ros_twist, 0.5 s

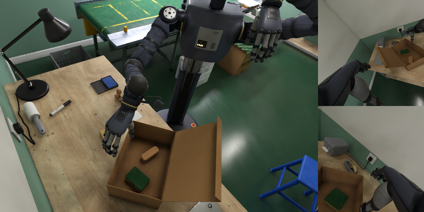R 736 -311 249, 20 6 -98, 89 -44 16, 88, tips 15 -5 124, 21 98 125, 4 98 125, -12 99 122, -27 95 107. L 437 85 540, 0 0 -100, -100 0 0, 96, tips 15 12 123, 21 -106 124, 4 -106 125, -13 -107 122, -28 -104 102. Camera 1073 -216 870, -66 2 -75, -12 99 13

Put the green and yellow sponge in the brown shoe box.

right_twist: {linear: {x: -0.002, y: -0.003, z: 0.003}, angular: {x: 0.00, y: 0.00, z: 0.00}}
right_gripper: {position: 0.088}
right_thumb: {thumb_x: 0.000, thumb_y: 0.000, thumb_z: 0.000}
right_index: {index_x: 0.000, index_y: 0.000, index_z: 0.000}
right_middle: {middle_x: 0.000, middle_y: 0.000, middle_z: 0.000}
right_ring: {ring_x: 0.000, ring_y: 0.000, ring_z: 0.000}
right_little: {little_x: 0.000, little_y: 0.000, little_z: 0.000}
left_twist: {linear: {x: 0.000, y: 0.000, z: 0.000}, angular: {x: 0.00, y: 0.00, z: 0.00}}
left_gripper: {position: 0.096}
left_thumb: {thumb_x: 0.000, thumb_y: 0.000, thumb_z: 0.000}
left_index: {index_x: 0.000, index_y: 0.000, index_z: 0.000}
left_middle: {middle_x: 0.000, middle_y: 0.000, middle_z: 0.000}
left_ring: {ring_x: 0.000, ring_y: 0.000, ring_z: 0.000}
left_little: {little_x: 0.000, little_y: 0.000, little_z: 0.000}
